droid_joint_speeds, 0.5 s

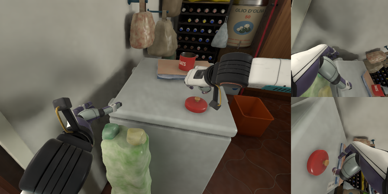R joints 44 91 -44 128 37 -57 15, 496 -427 82, 30 -59 -75, 90 45 1, 16, tips 16 23 122, 16 72 123, 6 36 86, -8 32 78, -18 32 70. L joints 31 12 -46 135 -12 -83 134, 494 -63 128, 57 -80 -16, -73 -59 34, 93, tips 15 10 122, 21 -103 119, 4 -105 123, -13 -106 119, -28 -101 98. Torso joints 312. Camera 147 -37 394, 73 -34 -59, -43 -90 0

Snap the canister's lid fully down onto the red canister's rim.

[-0.04, 0.10, -0.05, 0.12, -0.06, 0.06, 0.12, 0.83, 0.000, 0.000, 0.000, 0.000, 0.000, 0.000, 0.000, 0.000, 0.000, 0.000, 0.000, 0.000, 0.000, 0.000, 0.000, 0.00, 0.00, 0.00, 0.01, 0.00, 0.00, 0.00, 0.00, 0.000, 0.000, 0.000, 0.000, 0.000, 0.000, 0.000, 0.000, 0.000, 0.000, 0.000, 0.000, 0.000, 0.000, 0.000, 0.000]
